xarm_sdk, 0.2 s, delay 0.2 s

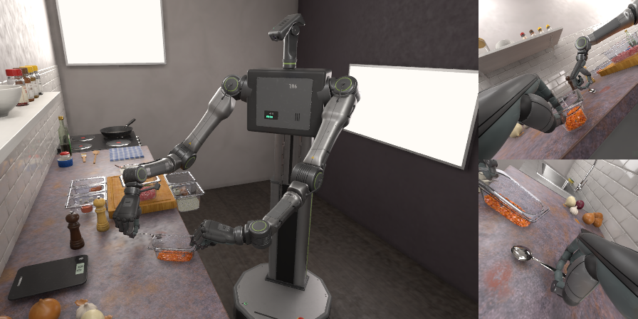R 702 -436 20, 1 0 -100, 95 32 1, 0, tips 20 44 128, 23 62 129, 8 52 78, -12 50 70, -26 49 63. L 718 -144 63, 17 -69 -71, -24 67 -71, 0, tips 19 -45 148, 20 -65 149, 7 -53 74, -12 -51 67, -26 -50 60. Camera 1582 399 722, -87 -37 -32, -39 92 0
right.set_servo_cartesian([702.4, -436.0, 20.3, 179.7, 0.0, 108.9])
right.set_gripper_position(0)
right.move_thumb(20.4, 44.2, 127.8)
right.move_index(22.6, 62.1, 129.1)
right.move_middle(8.1, 52.5, 78.3)
right.move_ring(-11.8, 49.7, 69.7)
right.move_little(-25.6, 48.6, 63.3)
left.set_servo_cartesian([717.6, -143.6, 63.4, -135.1, -3.1, -163.1])
left.set_gripper_position(0)
left.move_thumb(18.7, -44.8, 147.8)
left.move_index(19.9, -65.0, 149.1)
left.move_middle(7.4, -53.4, 74.5)
left.move_ring(-11.8, -51.1, 66.6)
left.move_little(-26.0, -49.5, 60.5)

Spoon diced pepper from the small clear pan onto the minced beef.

right.set_servo_cartesian([702.2, -435.7, 36.2, 179.7, -0.1, 109.0])
right.set_gripper_position(4)
right.move_thumb(21.5, 47.5, 126.1)
right.move_index(23.5, 59.6, 127.6)
right.move_middle(8.0, 52.5, 78.1)
right.move_ring(-11.8, 50.5, 69.1)
right.move_little(-24.8, 48.5, 62.8)
left.set_servo_cartesian([717.5, -143.7, 63.4, -134.9, -3.1, -163.1])
left.move_thumb(19.0, -52.9, 145.5)
left.move_index(21.5, -54.1, 145.1)
left.move_middle(7.3, -52.9, 75.1)
left.move_ring(-12.1, -50.6, 66.8)
left.move_little(-25.2, -48.7, 60.9)
